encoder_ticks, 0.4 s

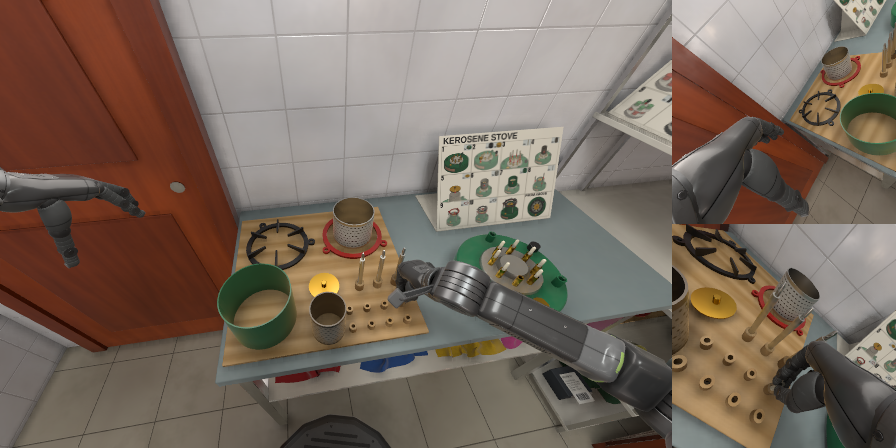R joints 39 46 -63 121 27 -71 51, 410 -131 62, 0 0 -100, 95 30 0, 0, tips 15 38 124, 24 51 126, 6 53 125, -10 40 64, -21 39 58. L joints -1 67 39 123 83 -96 7, 332 417 313, 1 0 -100, -97 26 -1, 96, tips 15 12 123, 21 -106 124, 4 -106 125, -13 -107 122, -28 -104 102. Torso joints 388. Base. Head 5 45. Camera 71 9 632, 70 6 -71, 9 -100 0
2497,2566,1331,3421,2356,1241,2623,0,15,38,124,24,51,126,6,53,125,-10,40,64,-21,39,58,2034,2812,2488,3449,2989,957,2125,96,15,12,123,21,-106,124,4,-106,125,-13,-107,122,-28,-104,102,388,0,0,2048,2105,2561

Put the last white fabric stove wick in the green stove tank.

2550,2596,1352,3464,2424,1195,2627,0,15,42,123,23,48,125,6,50,124,-10,40,61,-21,40,55,2035,2814,2488,3449,2990,957,2126,96,15,12,123,21,-106,124,4,-106,125,-13,-107,122,-28,-104,102,387,0,0,2048,2105,2561
